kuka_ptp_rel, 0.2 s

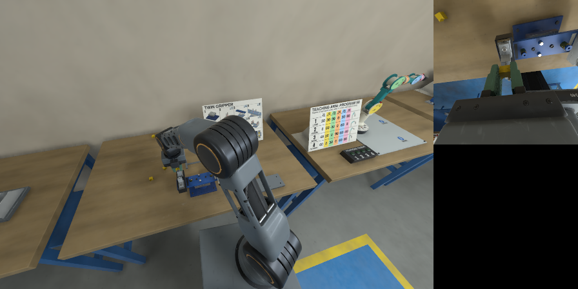R joints -35 28 99 0 52 29, 446 267 194, 0 1 -100, 10 -99 0, 19. Torso joints 584. Base. Head -10 46. Camera 19 153 763, 68 -12 -72, -17 -98 0

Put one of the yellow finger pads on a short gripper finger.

PTP_REL {A1 -0.01, A2 0.54, A3 0.27, A4 0.01, A5 -0.81, A6 0.01}
GRIP(0.0)
